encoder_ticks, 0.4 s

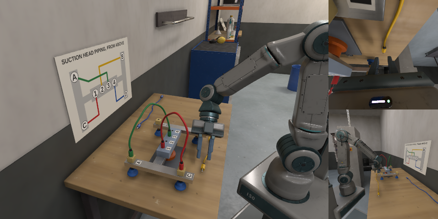R joints 51 1 -10 133 46 63 47, 330 -193 52, 51 40 -76, -68 73 -7, 25. Torso joints 387. Base. Camera 776 163 525, -54 -71 -46, -80 60 0
2626,2056,1933,3560,2570,2764,2585,25,387,0,0,2048

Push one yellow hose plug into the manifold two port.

2625,2078,1932,3562,2575,2761,2617,27,387,0,0,2048
